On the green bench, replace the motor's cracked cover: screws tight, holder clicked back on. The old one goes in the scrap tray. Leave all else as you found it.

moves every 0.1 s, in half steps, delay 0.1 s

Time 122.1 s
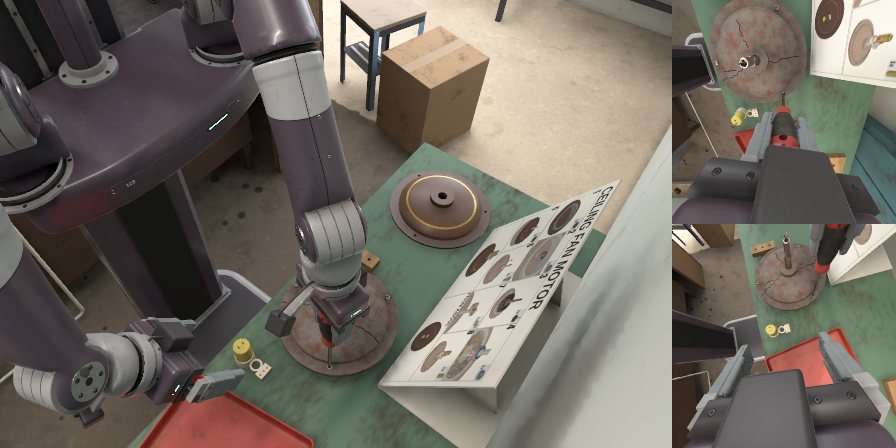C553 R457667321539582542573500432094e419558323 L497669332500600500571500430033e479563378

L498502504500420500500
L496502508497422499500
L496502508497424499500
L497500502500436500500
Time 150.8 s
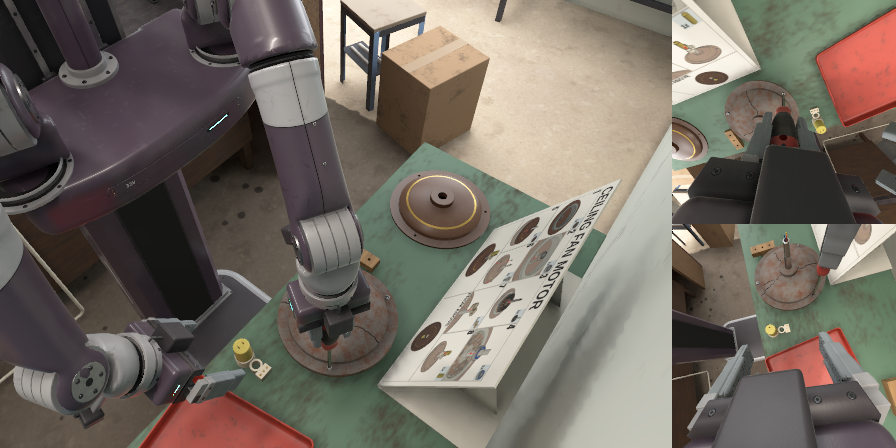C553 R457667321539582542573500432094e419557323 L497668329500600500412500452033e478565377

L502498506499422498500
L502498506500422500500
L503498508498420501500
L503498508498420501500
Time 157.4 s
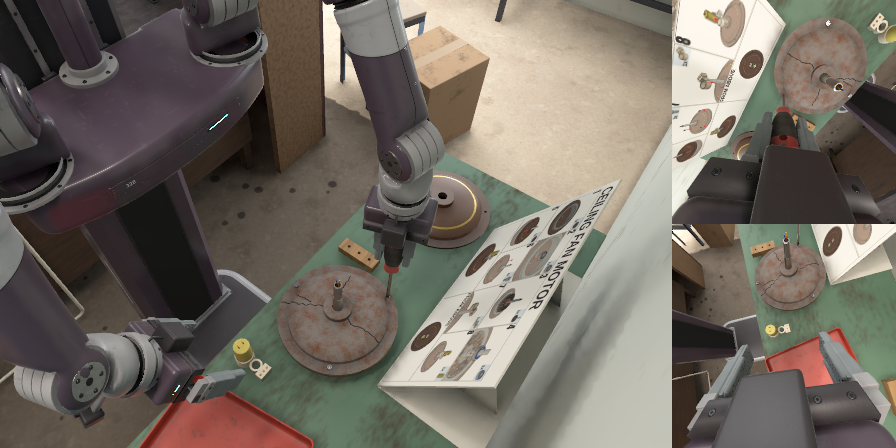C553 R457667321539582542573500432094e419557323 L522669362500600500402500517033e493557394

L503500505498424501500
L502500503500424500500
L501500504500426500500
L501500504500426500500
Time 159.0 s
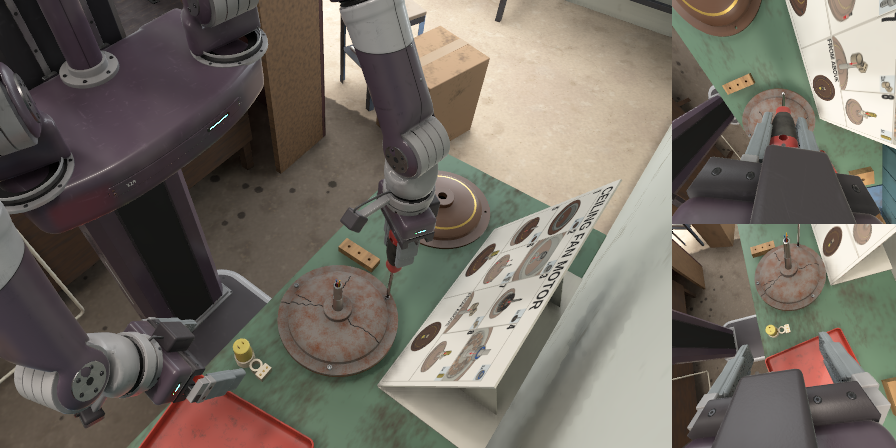C553 R457667321539582542573500432094e419557323 L523669364500600500546500411033e494556396

L496498505501426502500
L495498506501424502500
L492498506500424500500
L493498505501426502500
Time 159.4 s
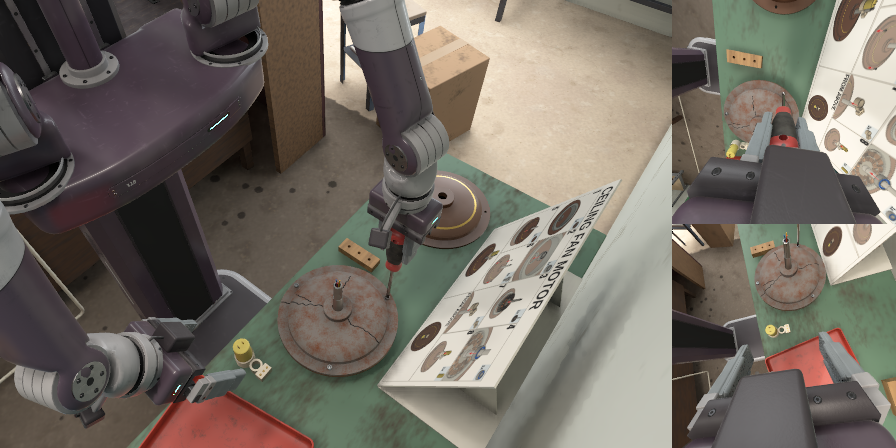C553 R457667321539582542573500432094e419557323 L523669365500600500586500449033e494556396

L493498505501426502500
L496498505499426503500
L496498505499426503500
L494498502501428502500
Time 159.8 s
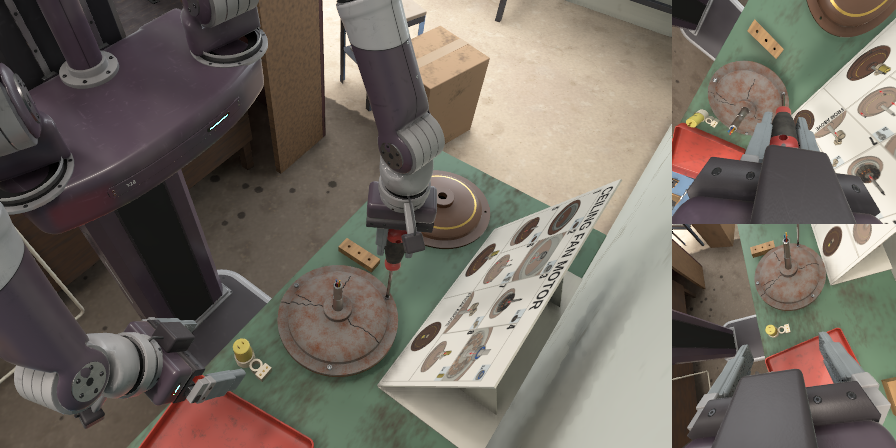C553 R457667321539582542573500432094e419557323 L522669365500600499600500502033e494556396

L494498499503440501500
L497498499501456502500
L497494502498476501500
L497492502
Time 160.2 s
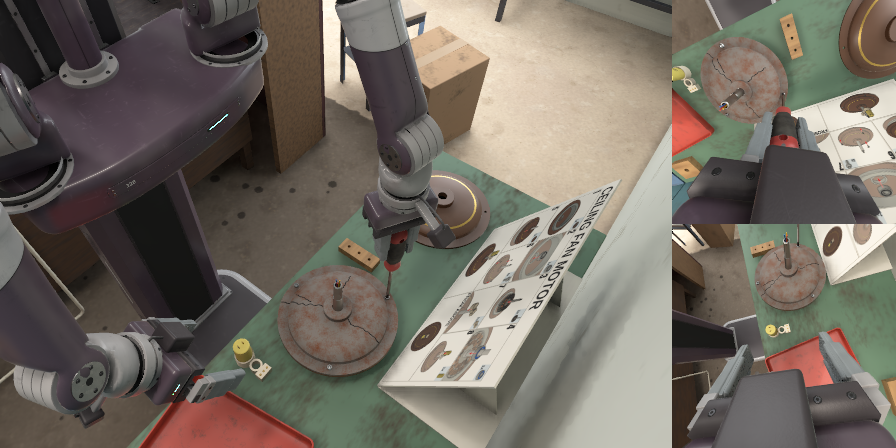C553 R457667321539582542573500432094e419557323 L522669365500600500592500540033e494556396

L497488502
L499488503
hold
hold
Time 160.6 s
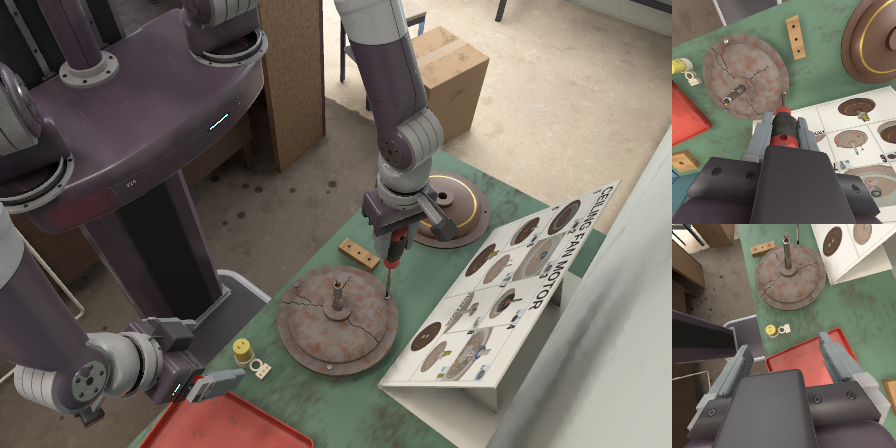C553 R457667321539582542573500432094e419557323 L521667365500600500591500541033e493554397

hold
L501498502500516500500
L501498502500534500500
L501496502500556500500
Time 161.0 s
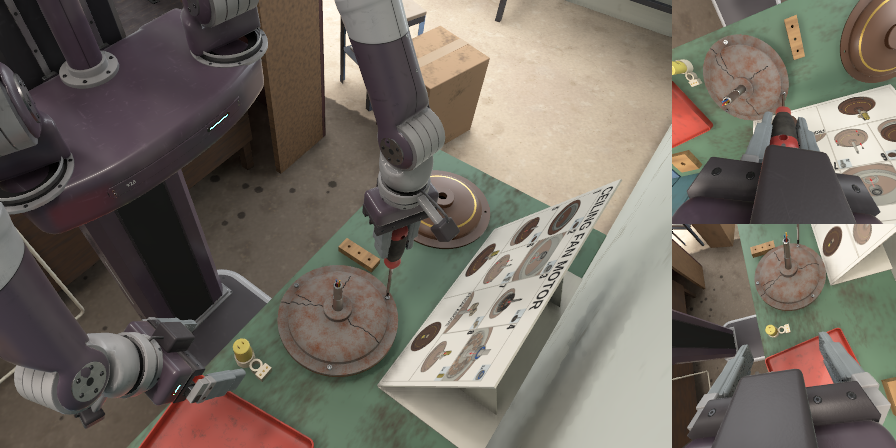C553 R457667321539582542573500432094e419557323 L522667365500600500594500534033e493555397

L501496504499572498500
L502498503499578498500
L503498501500578500500
L504498499500578500500
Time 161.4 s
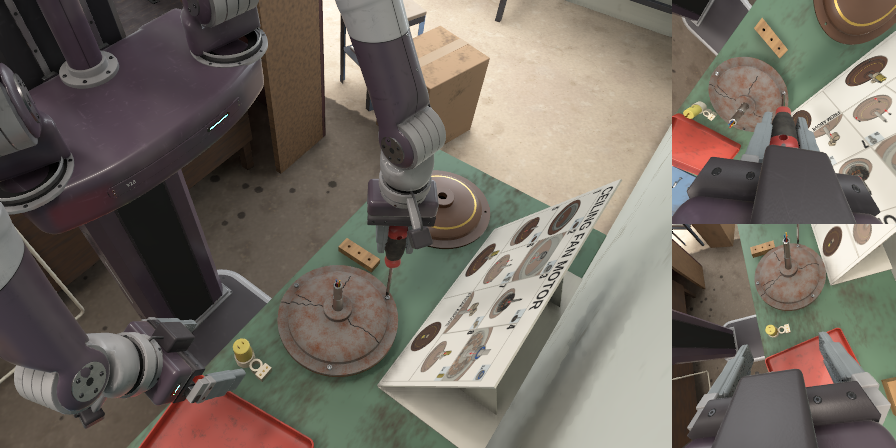C553 R457667321539582542573500432094e419557323 L522667365500600500598500483033e494554397

L503498498500578500500
L503498498500578500500
L502498499500580500500
L501498497500580500500
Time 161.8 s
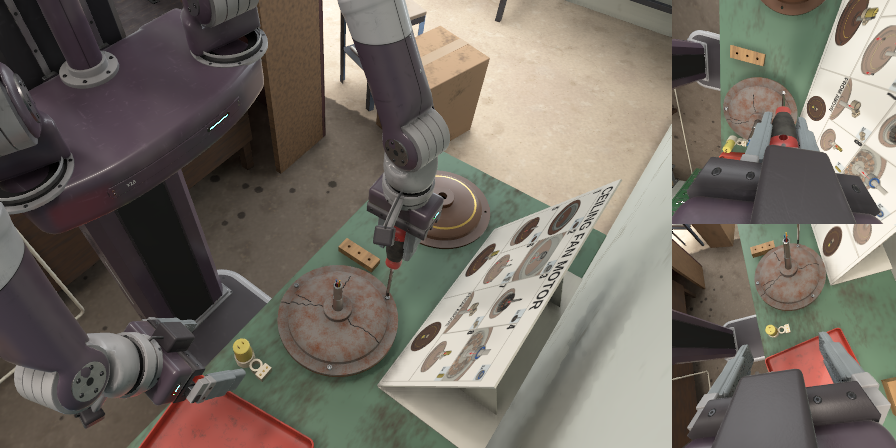C553 R457667321539582542573500432094e419557323 L523667365500600500573500431033e494555396

L501498497500578500500
L501498497500578500500
L501498497500580500500
L501498497500580500500
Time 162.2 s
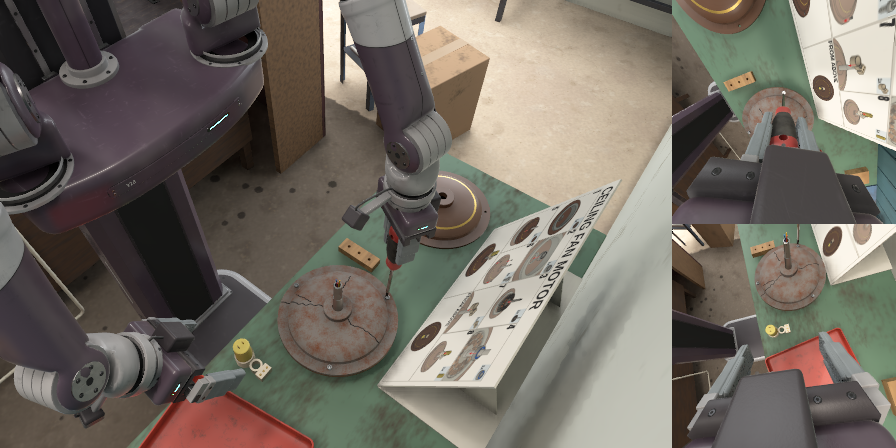C553 R457667321539582542573500432094e419557323 L523667364500600500522500403033e494556396

L499498498500580500500
L496498498500578500500
L496498498500578500500
L496498498500580500500
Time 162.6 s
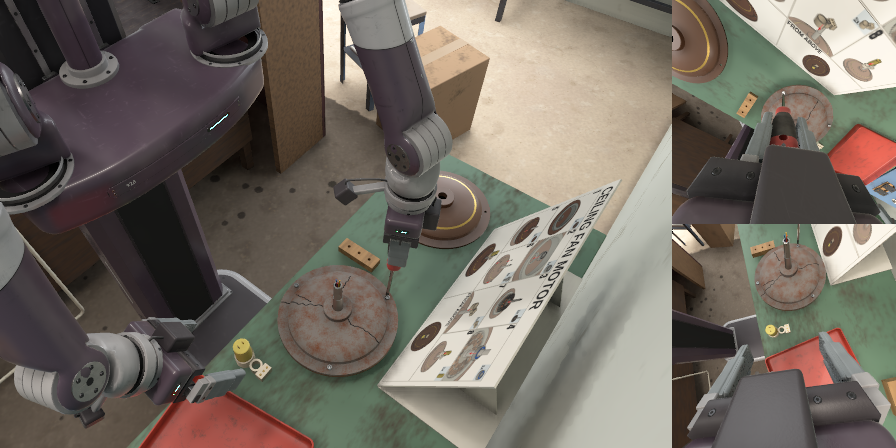C553 R457667321539582542573500432094e419557323 L523667363500600500465500407033e494556395

L498498501498580501500
L497498499500578500500
L496500501500578500500
L496500501500580500500
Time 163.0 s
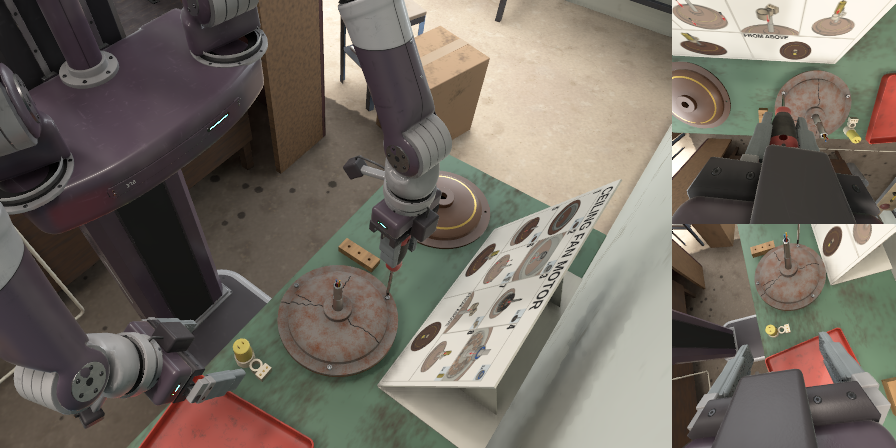C553 R457667321539582542573500432094e419557323 L523667362500600500419500442033e494556395

L494498502500580500500
L492498503499580498500
L491498504499578498500
L494496502500578500500
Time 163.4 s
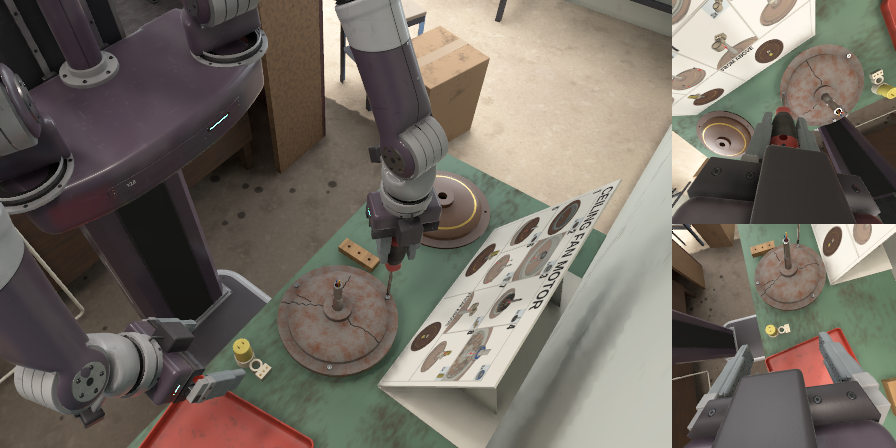C553 R457667321539582542573500432094e419557323 L522668362500600500400500498033e493555395

L495496503500580500500
L495498503500580500500
L498498504500578500500
L496496505500578500500
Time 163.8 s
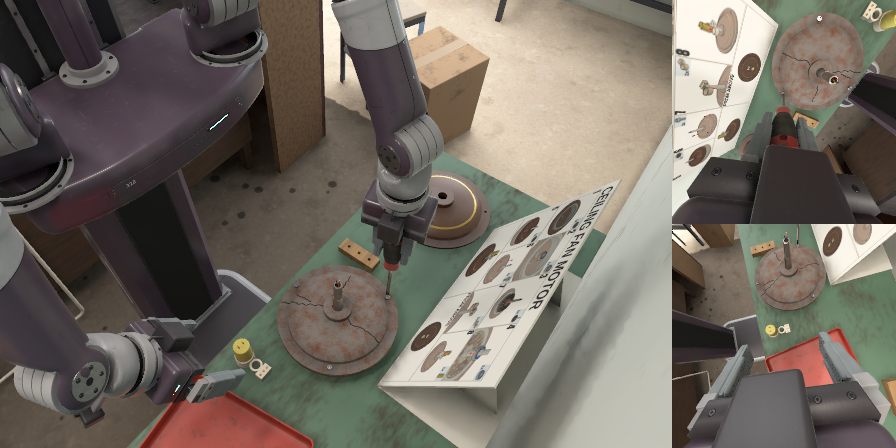C553 R457667321539582542573500432094e419558323 L521667362500600500415500553033e493555395

L496496505500576500500
L496498505500564500500
L498498504500546500500
L499502503500524500500
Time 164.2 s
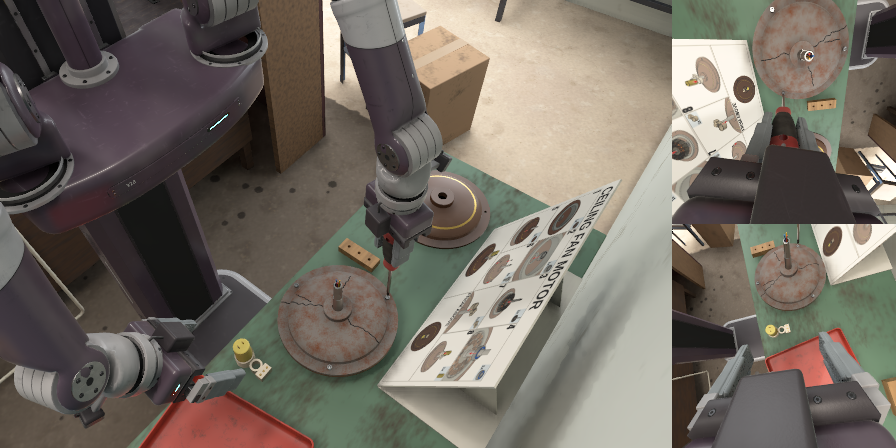C553 R457667321539582542573500432094e419557323 L520667363500600500452500588033e492555395

L501506502
L498508504499502498500
L498506504499498498500
L498502501500484500500
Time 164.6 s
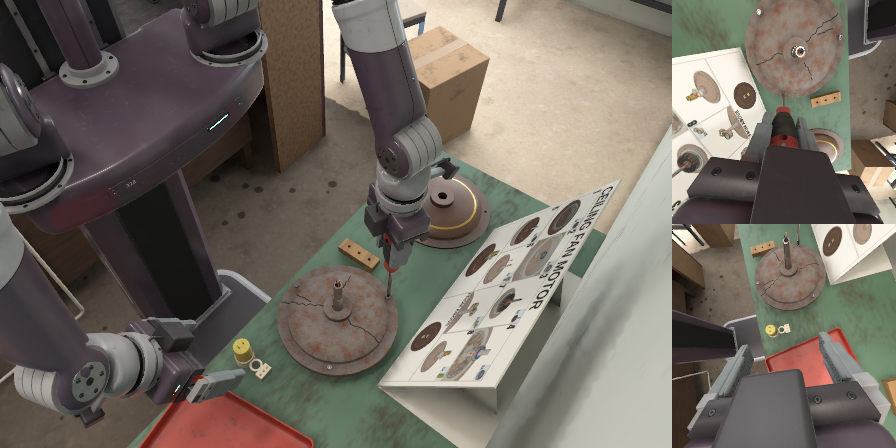C553 R457667321539582542573500432094e419557323 L520669363500600500458500591033e493556395

L500500500500468500500
L502500499500448500500
L503500498500434500500
L503500498500426500500
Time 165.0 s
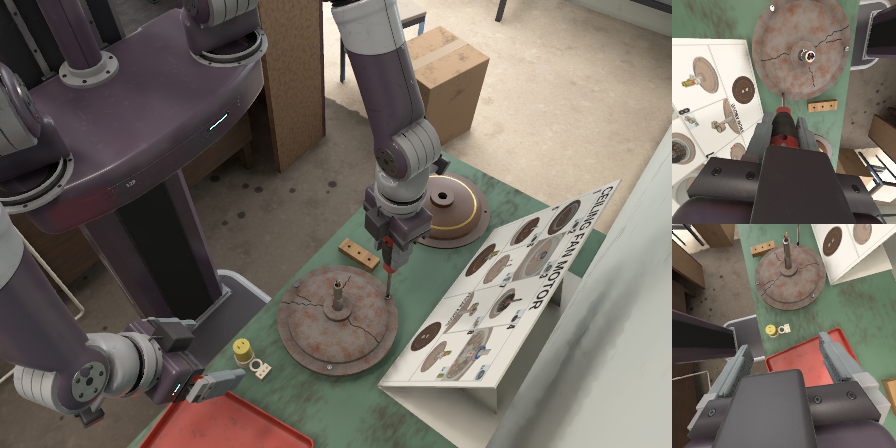C553 R457667321539582542573500432094e419558323 L521669362500600500434500575033e493556394

L500500500499426498500
L500500500499426498500
L504500499500426500500
L505500504498424501500
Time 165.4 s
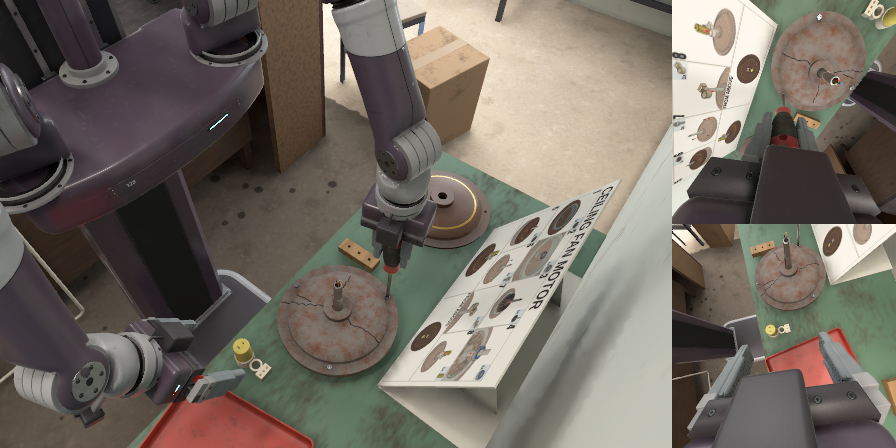C553 R457667321539582542573500432094e419558323 L521669362501600500404500529033e493557394

L505500504498424501500
L504500502500426500500
L504500502500426500500
L505500504500424500500
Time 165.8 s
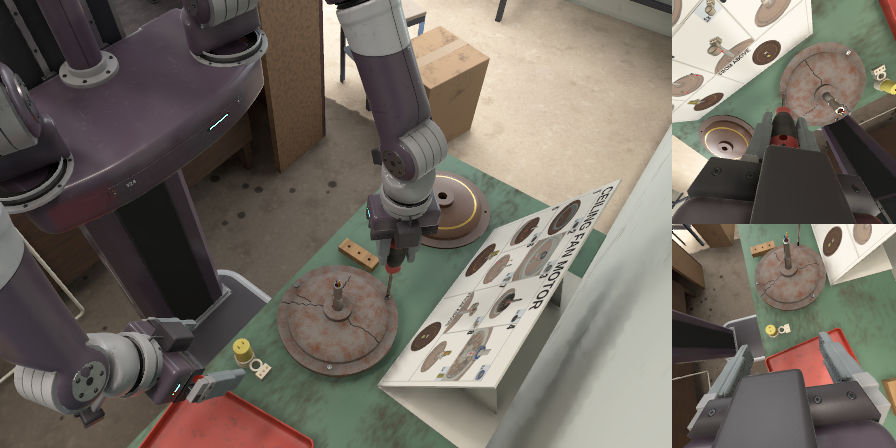C553 R457667321539582542573500432094e419558323 L522669362500600500403500475033e494557394

L503498505500424500500
L503498505500426500500
L503496505500426500500
L502496506500426500500
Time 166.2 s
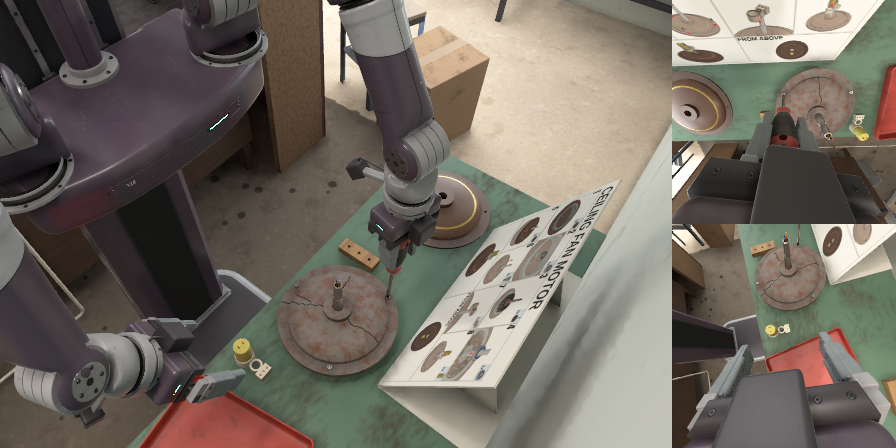C553 R457667321539582542573500432094e419557323 L523669362500600500431500427033e495557395

L502496506500426500500
L500498507500426500500
L498498504502426499500
L498498504502424499500
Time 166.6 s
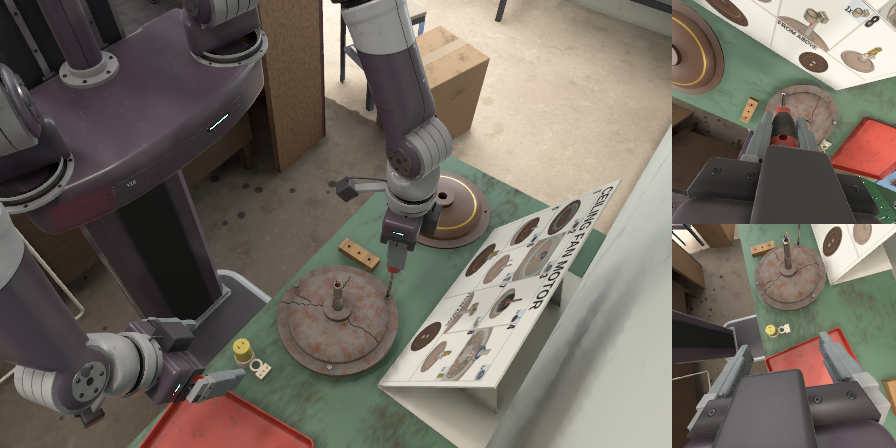C553 R457667321539582542573500432094e419557323 L524669363500600500480500402033e495557395

L499498506500424500500
L499498506498426501500
L499498506498426501500
L499498506498426501500
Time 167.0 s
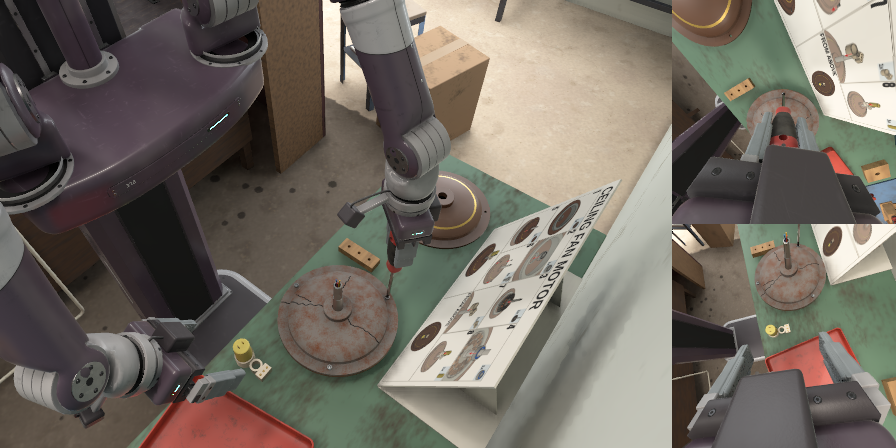C553 R457667321539582542573500432094e419557323 L524669364500600501535500406033e495557395

L499498506498424501500
L495500503500424500500
L495500503500426500500
L495498506497426499500
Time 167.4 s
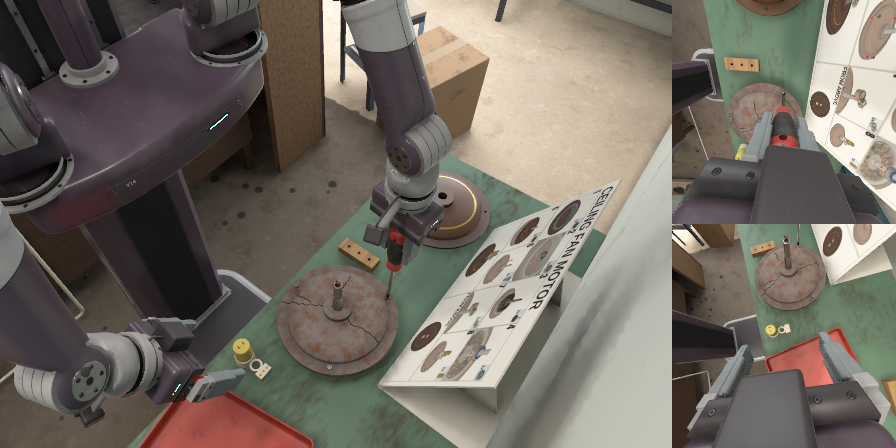C553 R457667321539582542573500432094e419557323 L523669365500600501579501439033e495557396

L495498506497426499500
L494500502500424500500
L494500502500428500500
L497500502498440501500
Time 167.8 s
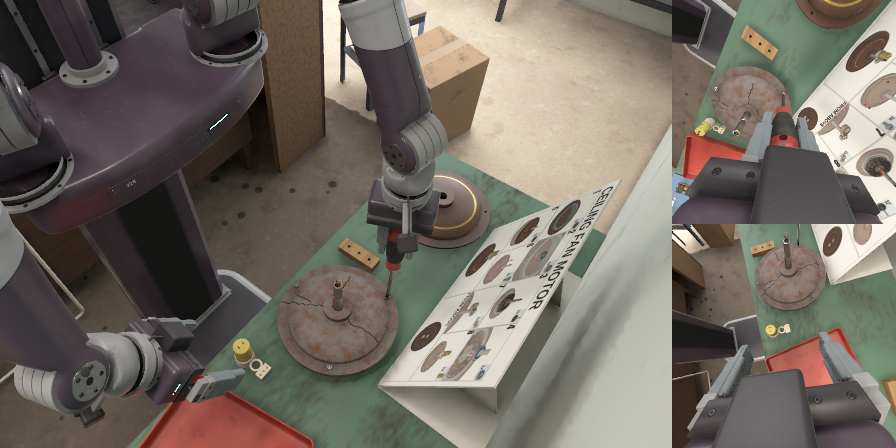C553 R457667321539582542573500432094e419558323 L522669365500600501599500490033e494556396

L498500501498458501500
L497496499500478500500
L496492501499492498500
L497488502
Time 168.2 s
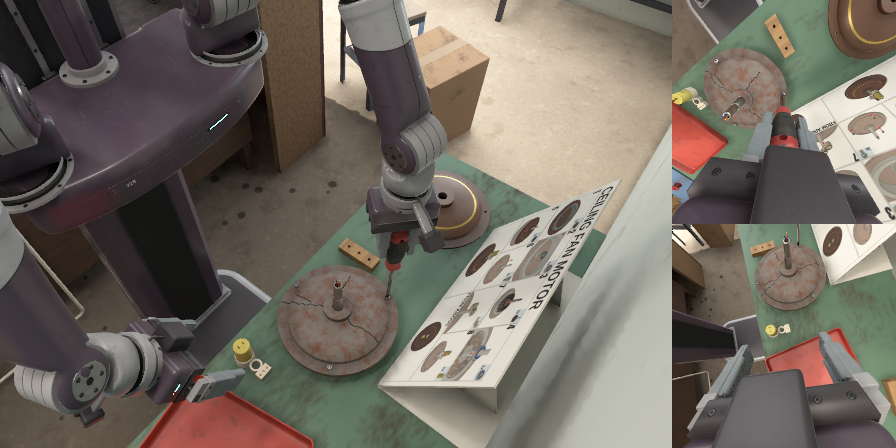C553 R457667321539582542573500432094e419558323 L522669365500600501599500516033e494556396

L498488501
hold
L499496503
L499498503
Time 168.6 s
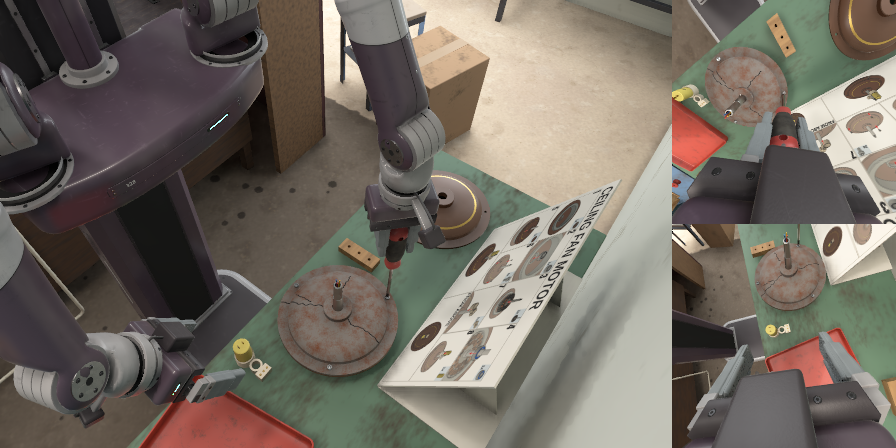C553 R457667321539582542573500432094e419557323 L522667365500600500599500516033e493555397

hold
L499498503500502500500
L499498503500516500500
L501498502500534500500
L501498502500554500500
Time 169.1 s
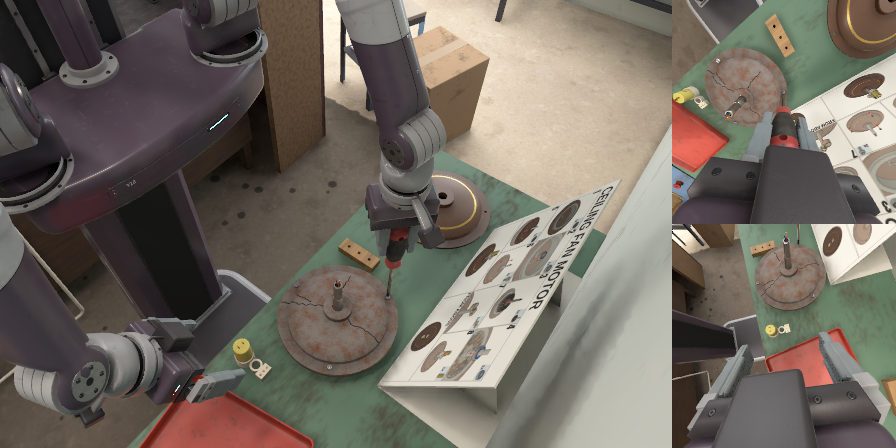C553 R457667321539582542573500432094e419557323 L522667365500600500600500508033e494555397

L503498501500570500500
L503498498500578500500
L504498499498578501500
L504496502497578499500
